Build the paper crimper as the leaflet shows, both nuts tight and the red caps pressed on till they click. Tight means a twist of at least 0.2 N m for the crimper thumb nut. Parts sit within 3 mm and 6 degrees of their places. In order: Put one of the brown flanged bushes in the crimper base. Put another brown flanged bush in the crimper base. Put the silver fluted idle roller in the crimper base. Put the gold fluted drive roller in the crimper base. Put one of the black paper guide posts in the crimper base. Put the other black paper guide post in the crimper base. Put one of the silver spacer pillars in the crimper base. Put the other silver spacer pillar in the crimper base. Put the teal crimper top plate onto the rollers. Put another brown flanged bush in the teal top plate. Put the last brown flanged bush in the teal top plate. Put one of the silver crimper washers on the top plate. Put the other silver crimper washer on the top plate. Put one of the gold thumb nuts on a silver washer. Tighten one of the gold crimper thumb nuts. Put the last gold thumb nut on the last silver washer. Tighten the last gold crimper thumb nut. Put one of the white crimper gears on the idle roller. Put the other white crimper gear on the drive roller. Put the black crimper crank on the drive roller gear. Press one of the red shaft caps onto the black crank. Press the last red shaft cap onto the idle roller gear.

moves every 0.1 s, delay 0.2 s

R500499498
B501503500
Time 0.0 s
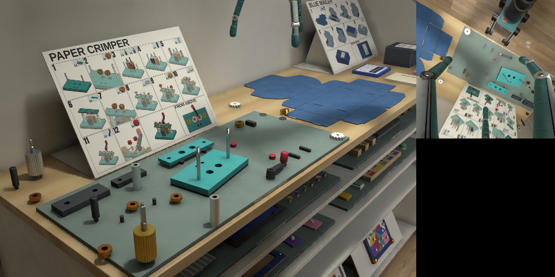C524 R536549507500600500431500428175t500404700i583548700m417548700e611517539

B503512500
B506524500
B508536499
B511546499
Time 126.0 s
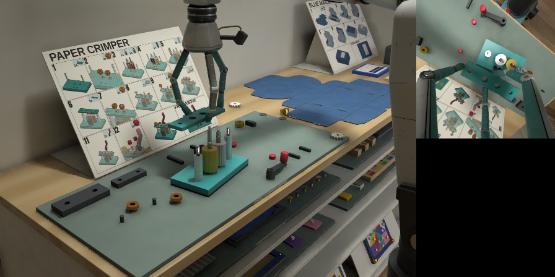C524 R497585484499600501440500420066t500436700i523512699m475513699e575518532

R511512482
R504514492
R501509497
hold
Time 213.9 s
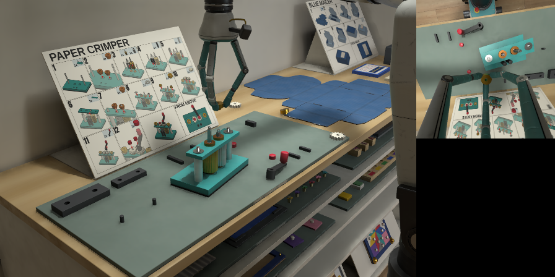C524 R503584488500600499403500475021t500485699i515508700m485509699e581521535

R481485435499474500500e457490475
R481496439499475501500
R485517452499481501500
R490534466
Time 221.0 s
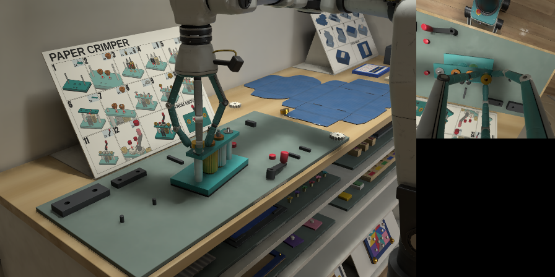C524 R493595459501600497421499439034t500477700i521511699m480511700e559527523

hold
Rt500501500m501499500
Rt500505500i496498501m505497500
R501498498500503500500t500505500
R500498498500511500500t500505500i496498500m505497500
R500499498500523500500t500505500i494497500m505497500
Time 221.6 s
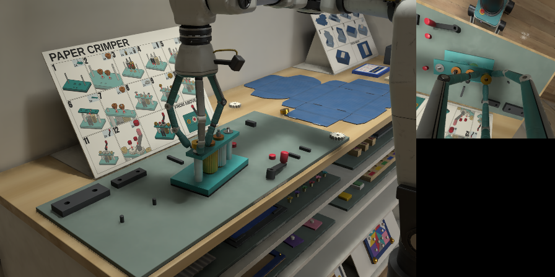C524 R493595459501600497422499438028t500480700i519510700m483510700e559527523

R500499498500541500500t500501500m505497500e502495501
R500499498500557500500t500504498i495498498m504497498
R500499498500567500500t500510496i488495495m511493495
R500500499500572500500t500513496i485494494m514491494
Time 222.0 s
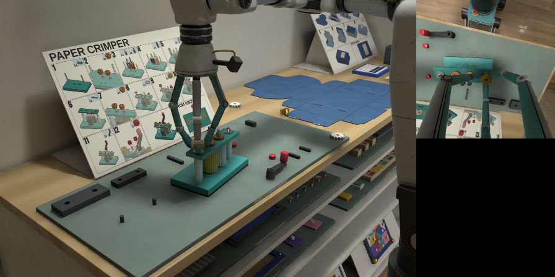C524 R493594459500600497407499464023t500482700i517508701m486508701e560526523

R500499499500574500500m514491494
R500499499500571500500i486495495e501493500
R500498499500551500500t500513496i484494494m515489493
R499498499500529500500t500514495i481494493m517488492
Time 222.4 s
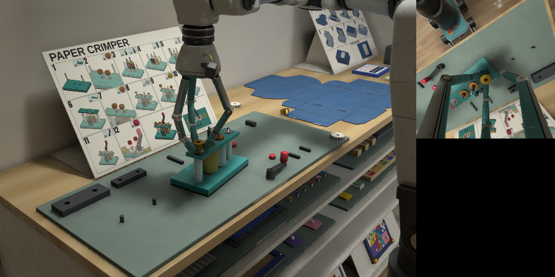C524 R494595459498600498409499542021t500483699i516507699m486509700e560525523

Rt500516495i480493493m519487492
hold
hold
Rm519487492
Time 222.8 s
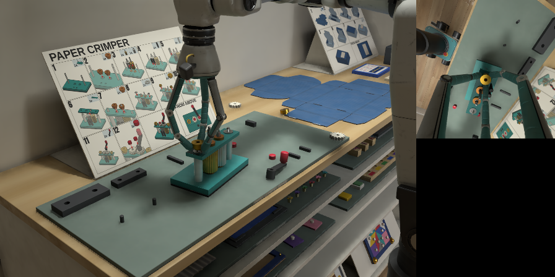C524 R494595458498600499429499571020t500483699i515507699m486508699e560523523

R500498499501499500500t500508498i490497497m510493497
R500499499501498500500t500501500i500500501m501500500
R500499499501492500500t500499500i501500500m499501500
R500499499500484500500t500499500i501501500m499501500
R500499500500468500500t500498499i501501499m498501499
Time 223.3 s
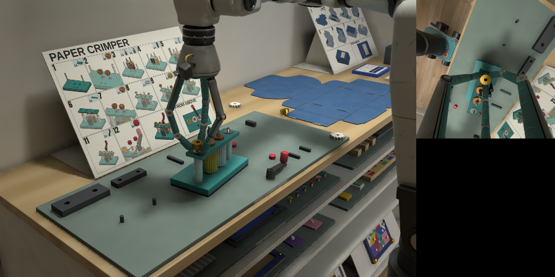C524 R494594458498600499429499570023t500482700i516507700m485509700e559523523

R500499500500451500500t500498499i502501499
R500499499500437500500t500496500i504503500m495503500
R500499498500429500500i503503500m496502500e501505501
R500499498500426500500
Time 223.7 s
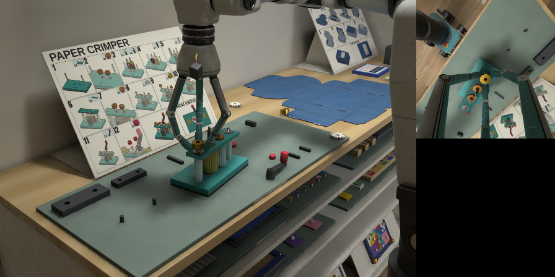C524 R494594459498600498408499538027t500479699i518509699m483510699e560525523

R500499498500426500500
R500500498500438500500
R500500499500461500500
hold
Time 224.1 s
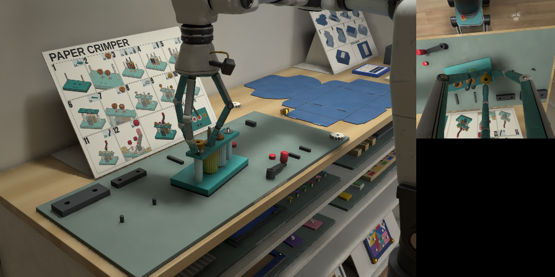C524 R493594459500600497409499458034t500477700i521511699m480511699e559527523

R500498499501494500500
hold
R500499498
R500499498500500500500t500503500i498499500m502499500
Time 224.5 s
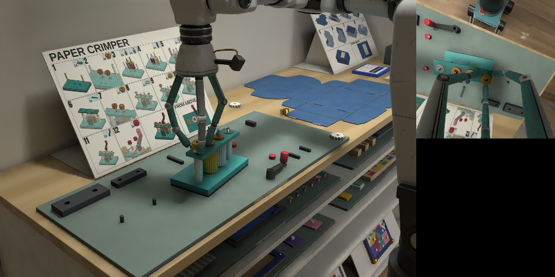C524 R493594459501600498422499437034t500477700i521511699m480512699e559527523

R500499499500501500500t500505500i496498500m504498500
R500499499500503500500t500505500m504498500
R500499499500511500500t500505500i496498500m504498500
R500499498500523500500t500505500i500501500m504498500
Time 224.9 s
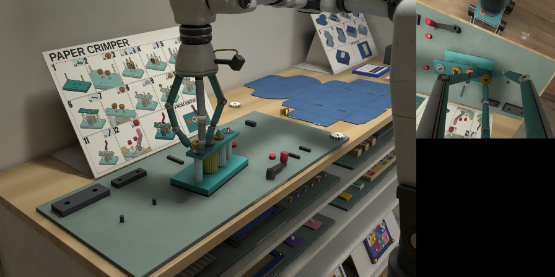C524 R493594459501600498422499438028t500480700i518510699m482510699e559527523

R500499498500541500500t500505500i500501500m504498500e503495502
R501499498500557500500t500503499i495498499m504497499
R501499498500567500500t500508497i489494497m508493497
R501499497500572500500t500507497i491494497m507493497
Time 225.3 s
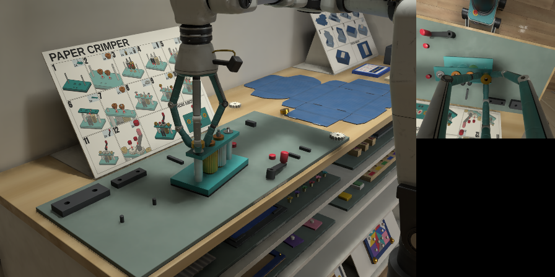C524 R493594459500600498407499464024t500483700i518510700m486510700e560526523

R501499497500574500500t500509497i491494497m509492496
R500499497500571500500t500510496i489493496m511491495e501492500
R500499497500551500500t500512496i487492495m512490494
R499498498500529500500t500513496i486491495m514489494
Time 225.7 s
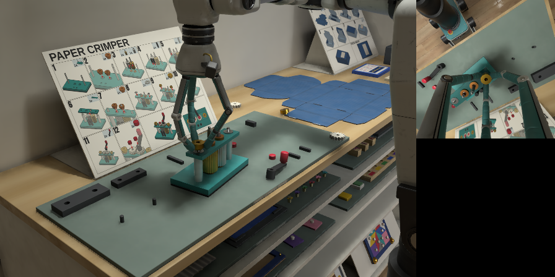C524 R494594459498600498409499542021t500484699i516510699m486509699e560524523

Rt500514495i484489494m516488493
Rt500515495m517487493
hold
Rt500510497i491492496m511490495
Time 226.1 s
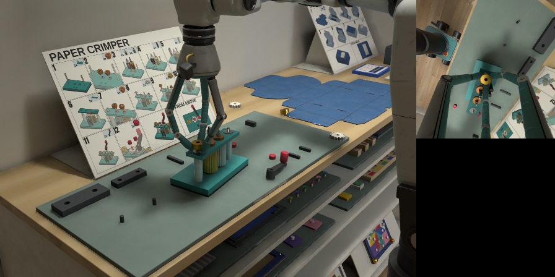C524 R494594458498600499429499571020t500484699i514509699m486509699e560523523

Rt500505499i495496499m505495498
R500498499500498500500t500501500i499500500m501500500
R500498499500493500500t500499500i501501500m500501500
R500498499500484500500m499501500
R500498499500469500500t500498499i502501499m499501499
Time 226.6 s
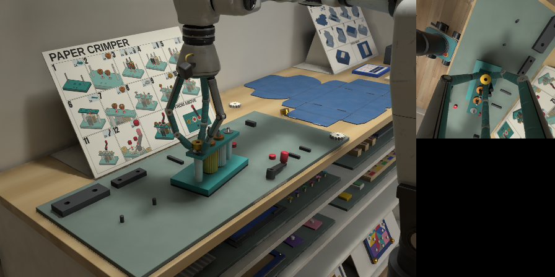C524 R494594458498600499429499570023t500482700i515510699m485509700e560523523

R500499499501451500500i502501500m498501500
R500500499501437500500t500496500i503502500m497502500
R500500499500429500500t500498500i502501500
R500500499500426500500t500498500m498501500e500507501
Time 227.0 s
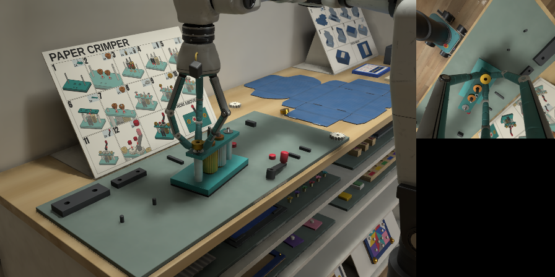C524 R494594459498600498408499538027t500480699i517511699m483510699e560524523

R500500499500425500500t500499500i501500500m498501500
R500500499500438500500
R500499498500461500500m499500500
R501499498500482500500i501500500
